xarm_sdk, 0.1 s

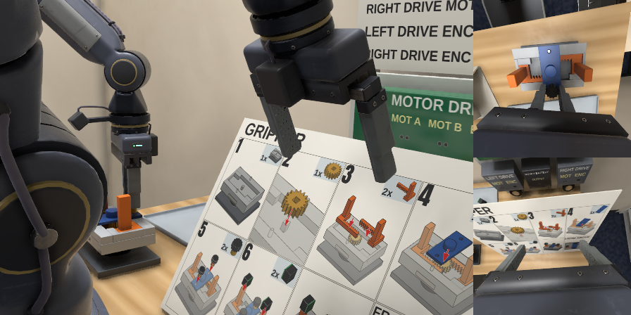R 352 -240 272, 42 0 -91, -1 -100 0, 110. L 376 236 102, -1 0 -100, 25 97 0, 25. Base. Camera -29 -571 379, 61 76 -22, 79 -62 1
right.set_servo_cartesian([351.7, -240.1, 271.8, -179.8, -25.1, -0.4])
right.set_gripper_position(850)
left.set_servo_cartesian([376.0, 235.6, 101.9, -180.0, -0.3, 165.5])
left.set_gripper_position(190)
base.move(0.0, 0.0, 0.0)

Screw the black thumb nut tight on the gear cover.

right.set_servo_cartesian([351.8, -240.1, 271.8, -179.8, -25.1, -0.4])
left.set_servo_cartesian([376.0, 235.1, 102.4, -180.0, -0.4, 165.5])
left.set_gripper_position(298)
base.move(0.1, 0.0, 0.0)
